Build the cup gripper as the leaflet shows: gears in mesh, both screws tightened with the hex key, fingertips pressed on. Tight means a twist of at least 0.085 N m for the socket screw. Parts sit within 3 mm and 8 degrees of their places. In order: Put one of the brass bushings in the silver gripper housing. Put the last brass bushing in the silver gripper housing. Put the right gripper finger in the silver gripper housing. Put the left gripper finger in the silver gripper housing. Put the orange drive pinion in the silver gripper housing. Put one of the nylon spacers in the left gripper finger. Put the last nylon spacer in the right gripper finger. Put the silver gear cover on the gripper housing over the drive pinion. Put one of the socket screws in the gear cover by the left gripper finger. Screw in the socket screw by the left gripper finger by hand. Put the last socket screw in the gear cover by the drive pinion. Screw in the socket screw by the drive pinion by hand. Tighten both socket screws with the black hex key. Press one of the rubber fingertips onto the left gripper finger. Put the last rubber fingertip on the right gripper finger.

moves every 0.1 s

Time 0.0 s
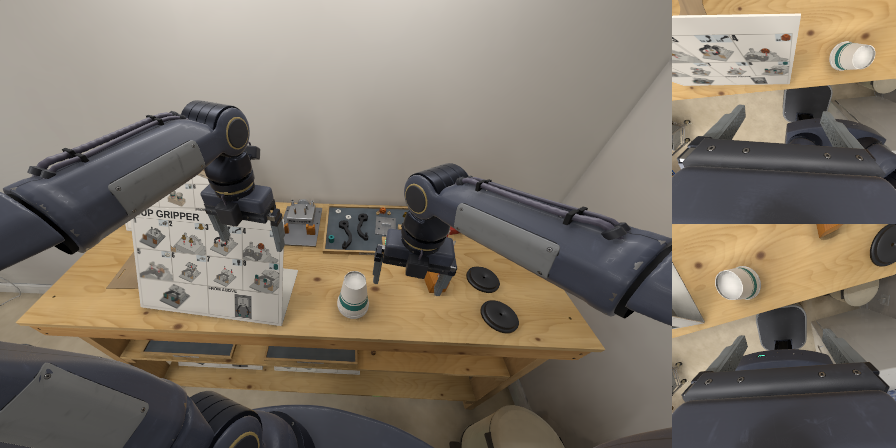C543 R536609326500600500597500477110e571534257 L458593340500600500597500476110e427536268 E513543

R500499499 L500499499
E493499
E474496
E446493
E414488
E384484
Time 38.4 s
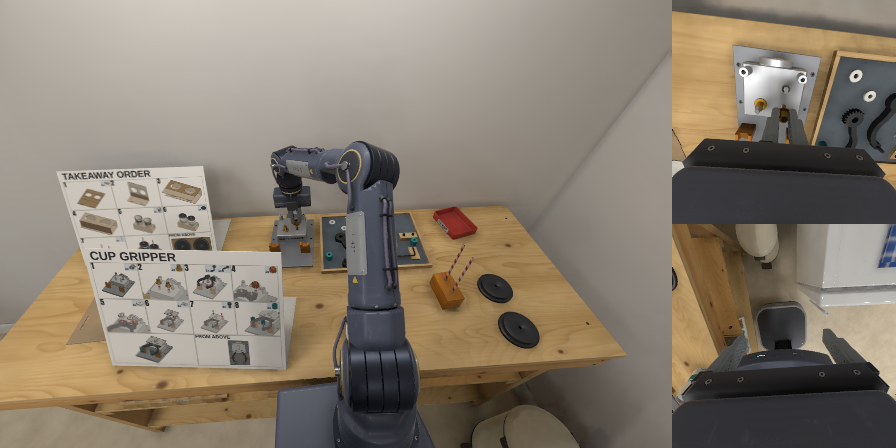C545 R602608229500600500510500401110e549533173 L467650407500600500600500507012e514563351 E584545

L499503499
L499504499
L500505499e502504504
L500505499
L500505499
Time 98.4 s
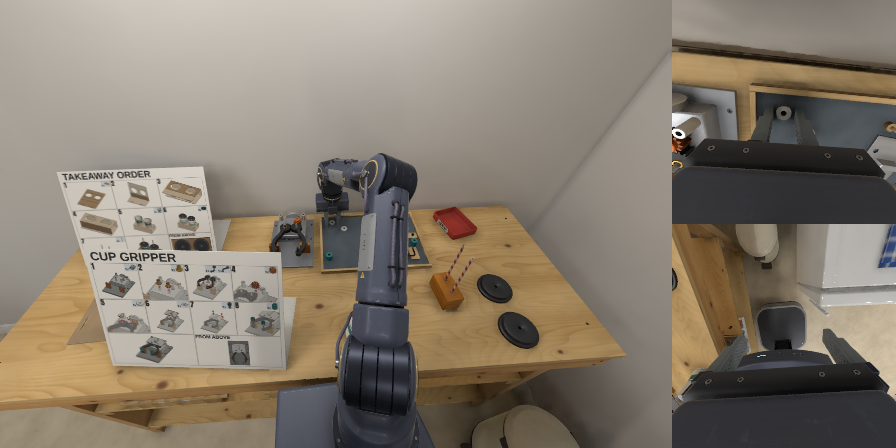C545 R602609229500600500510500401110e549533173 L497667422500600502600500507024e526573356 E584545

hold
hold
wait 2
L499495498
L499490497
L499481496
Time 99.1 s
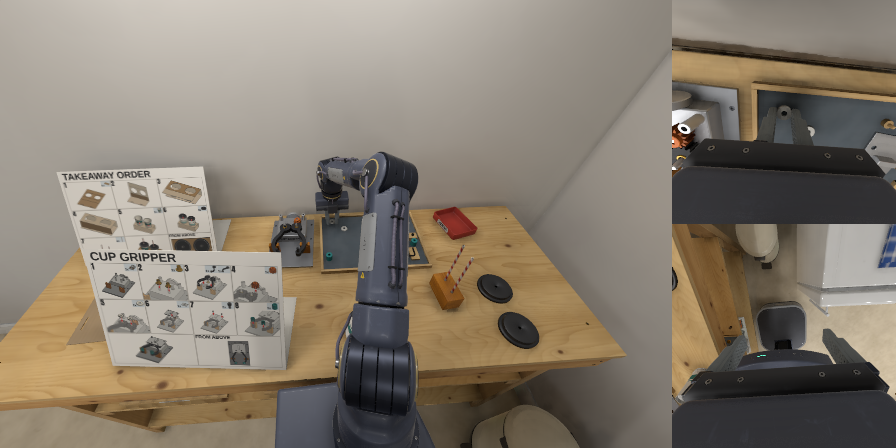C545 R602609229500600500510500401110e549533173 L497665421500600502600500507021e526572355 E584545

L499474495
L498466494
L497465493
L490470491
L481478489499500500500
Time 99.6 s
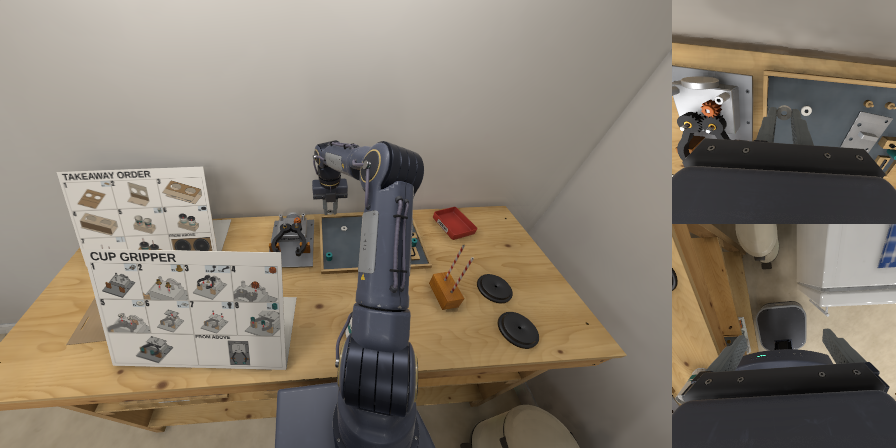C545 R602609229500600500510500401110e549533173 L494649418500600502600500507021e525563350 E584545

L471485487e491495497
L466489487
L463492487
L464494487
L465496486
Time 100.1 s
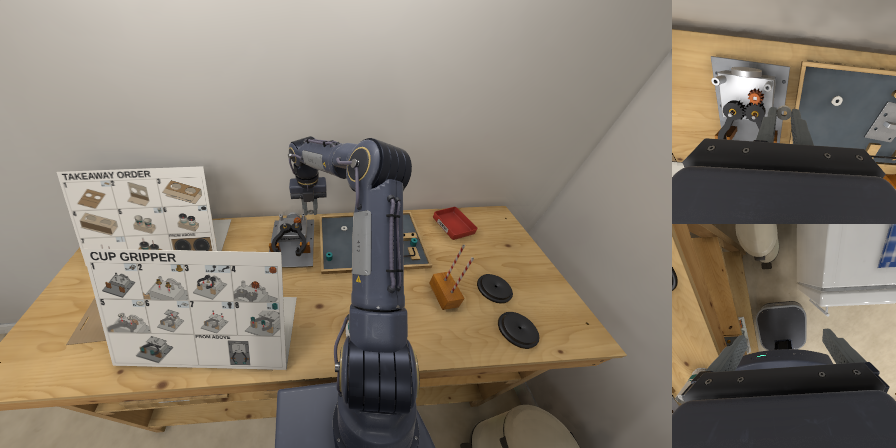C545 R602609229500600500510500401110e549533173 L477645412500600502600500507021e519561349 E584545

L465496485
L465498486
L467501487
L471507491
L476511495
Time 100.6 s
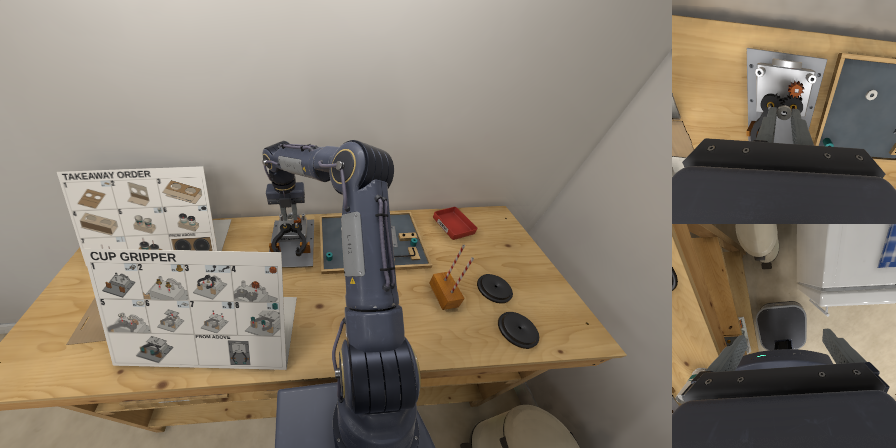C545 R602609229500600500510500401110e549533173 L462646406500600502600500507021e512562350 E584545

L483512497
L490508498500500500500
L496504498
hold
L500499499
hold
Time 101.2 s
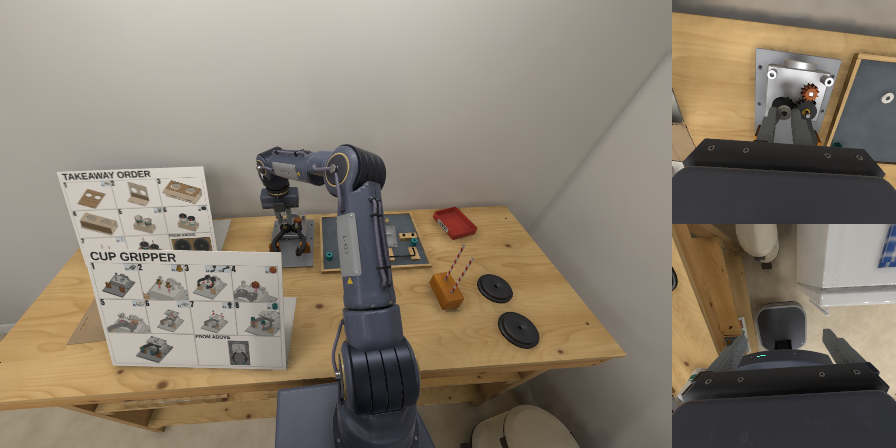C545 R602609229500600500510500401110e549533173 L457650406500600501600500507021e509565352 E584545

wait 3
L499500498
L498501497
L498502496
L498502496
L498501497
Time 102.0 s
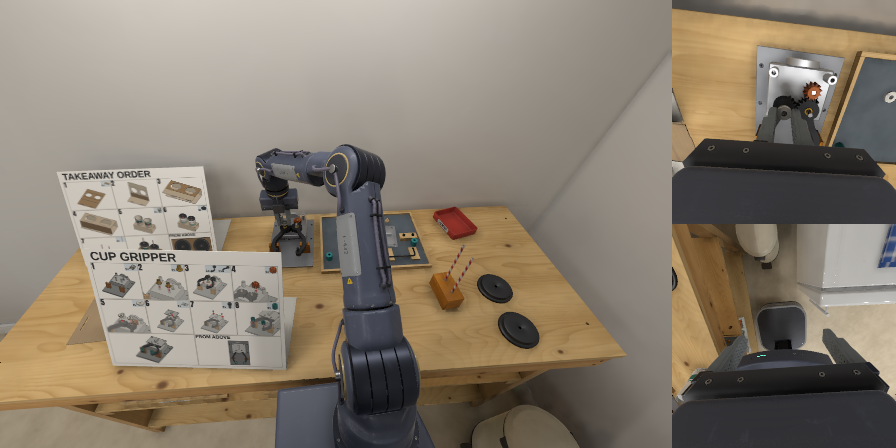C545 R602609229500600500510500401110e549533173 L457650405500600501600500507021e508565351 E584545

L499501497
hold
hold
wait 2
L499500499
L499501499
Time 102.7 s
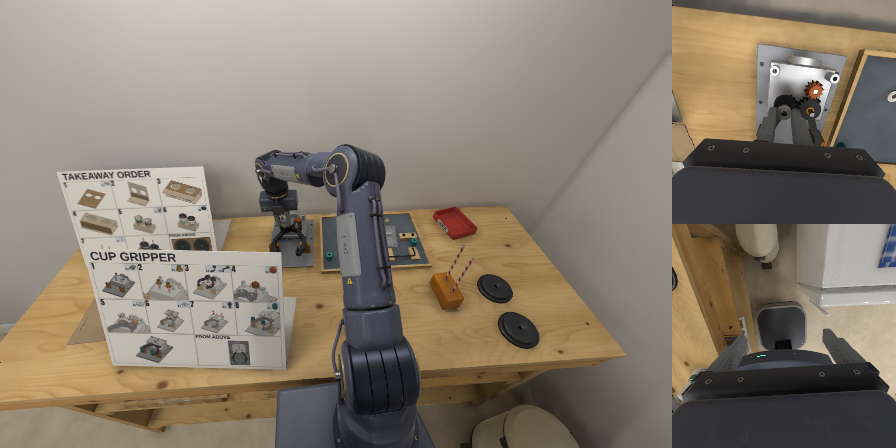C545 R602609229500600500510500401110e549533173 L456651404500600501600500507021e508565351 E584545

L500502499
hold
L499502499
hold
L499500498
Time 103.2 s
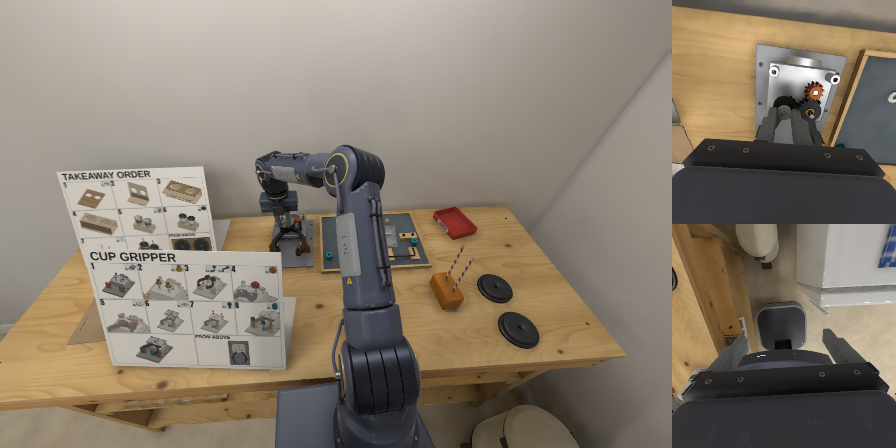C545 R602609229500600500510500401110e549533173 L456652404500600501600500507021e508566352 E584545

L499500498
L499501498
L499502499
hold
L499501498
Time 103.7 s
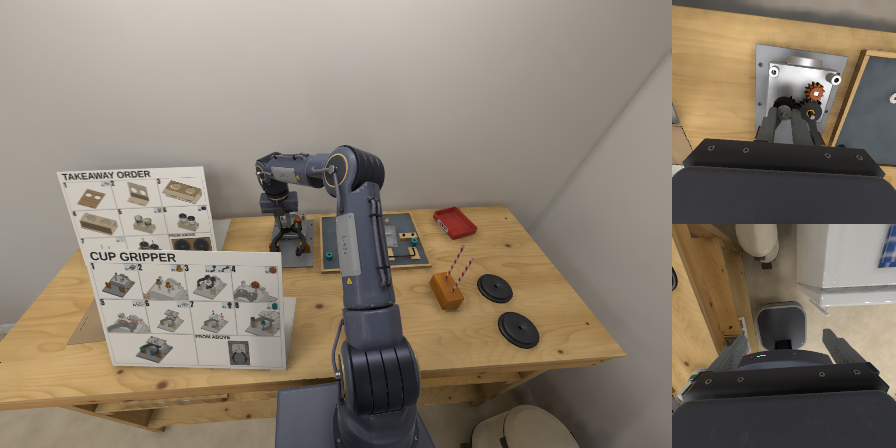C545 R602609229500600500510500401110e549533173 L456653404500600502600500507021e508566352 E584545

L499501498
hold
L499501499
L499501499
L499501499
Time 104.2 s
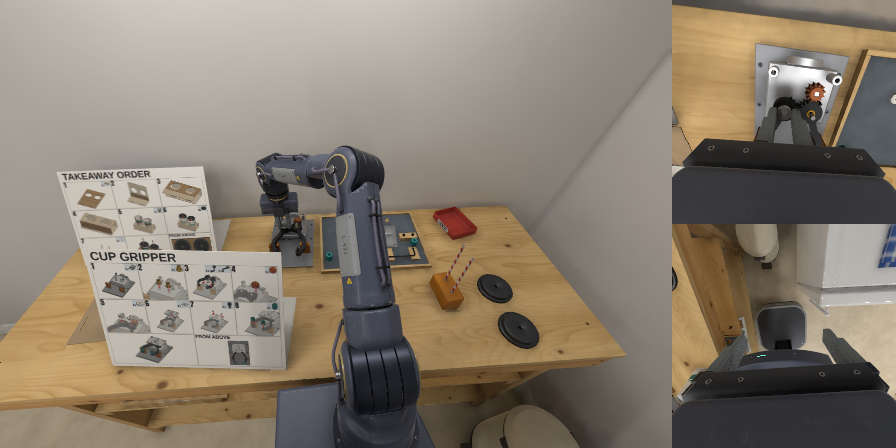C545 R602609229500600500510500401110e549533173 L457654404500600502600500507021e508566352 E584545

L499501498
L499501498
L499501499
L499501499
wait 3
L499502499
hold
L500501498
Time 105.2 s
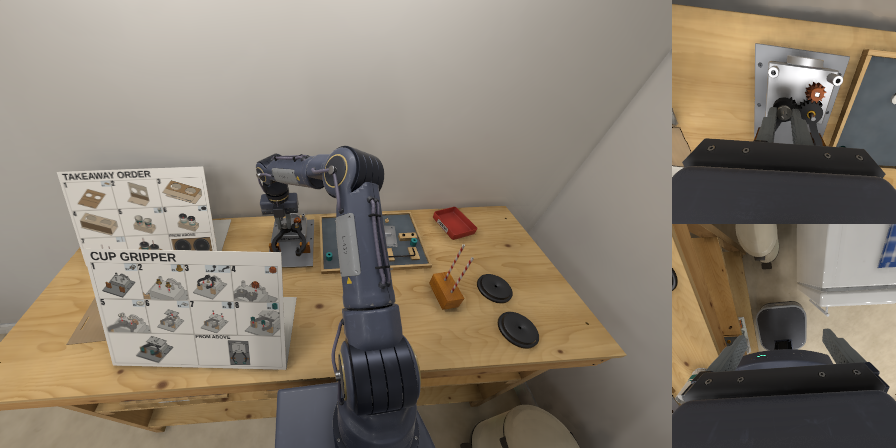C545 R602609229500600500510500401110e549533173 L456654405500600502600500507021e508566352 E584545

L499501498
L498501498
L498501499
hold
L499502500
L499501500
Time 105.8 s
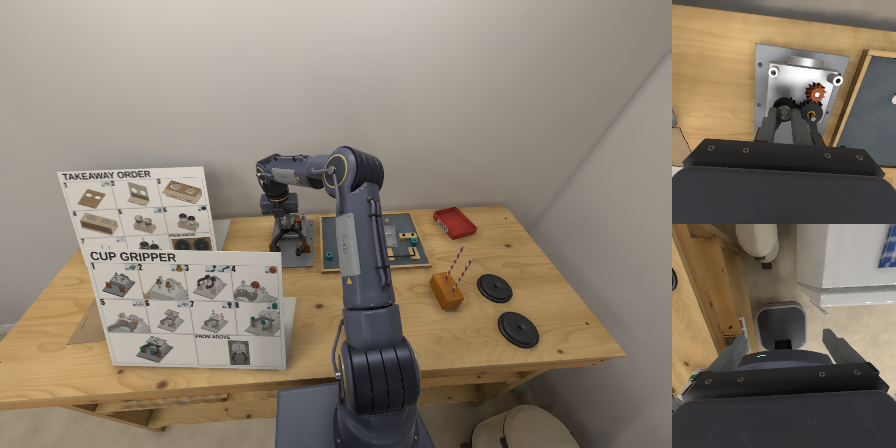C545 R602609229500600500510500401110e549533173 L456654405500600502600500507021e508567353 E584545

hold
L500501500
L501501500
L501501499
L501501498
L501501498500500499500
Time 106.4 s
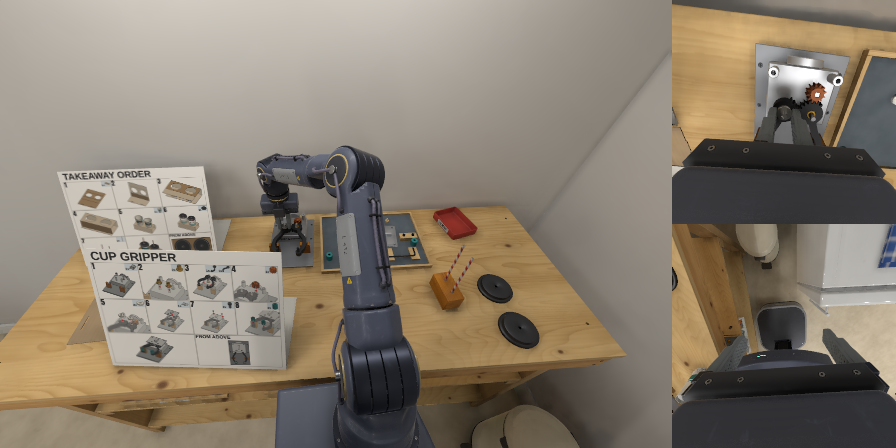C545 R602609229500600500510500401110e549533173 L457654405500600502600500507021e508566352 E584545

L501501497
L501501497
L500502496
hold
L499501497
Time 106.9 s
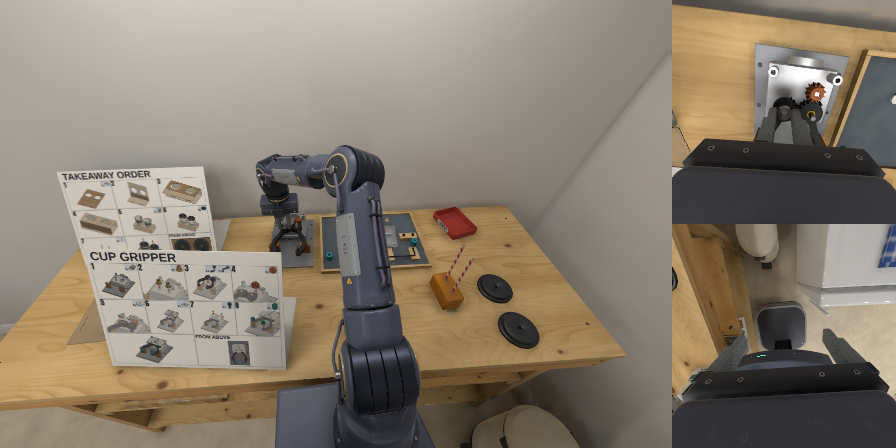C545 R602609229500600500510500401110e549533173 L457654404500600502600500507021e508566352 E584545

L498502496
hold
L497502497
L497502498
L496502498
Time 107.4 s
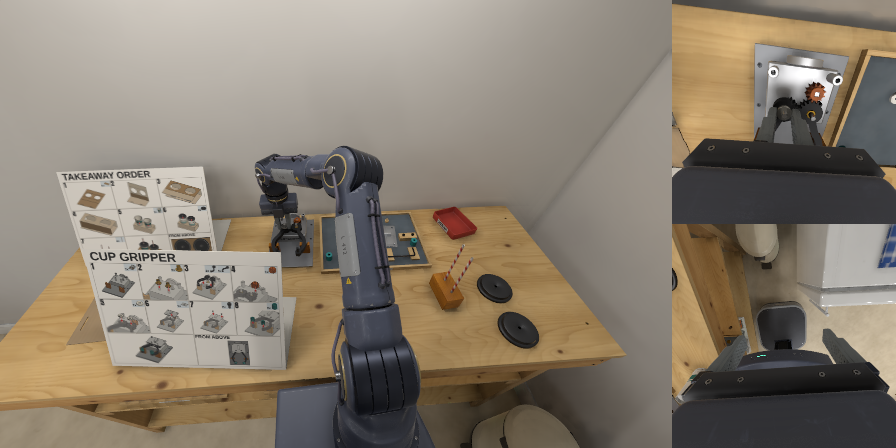C545 R602609229500600500510500401110e549533173 L456654404501600502600499507021e507566352 E584545

L496501499
hold
L497501500
L498501500
L499501500
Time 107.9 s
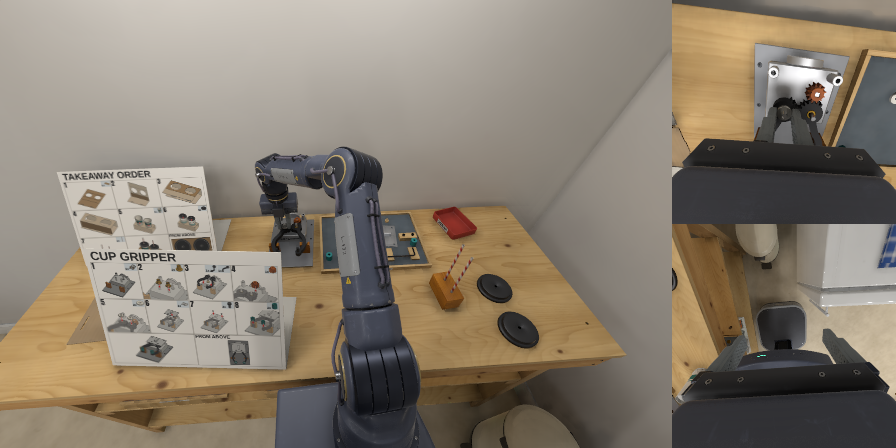C545 R602609229500600500510500401110e549533173 L456654405501600501600499507021e507567353 E584545

L500501500
L501501499
L501501499500501500500
L501501498500501500500
hold
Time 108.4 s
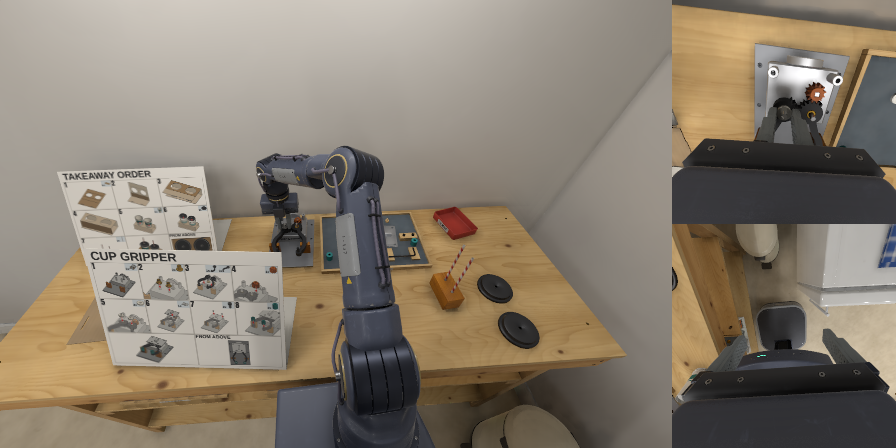C545 R602609229500600500510500401110e549533173 L457654405500600502600500507021e508566352 E584545

L502501498
L501501499
L502501500
hold
L503502499
